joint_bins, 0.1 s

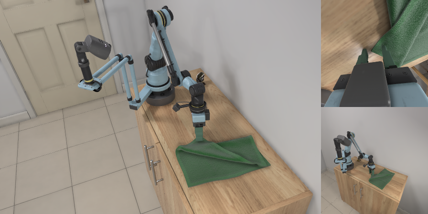R joints 33 21 148 -5 82 -58, 285 -204 18, 6 -14 -99, 43 -89 16, 42. Camera 606 -1028 910, -40 66 -63, 89 44 -10

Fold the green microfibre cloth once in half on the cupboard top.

128 128 129 128 128 128 114
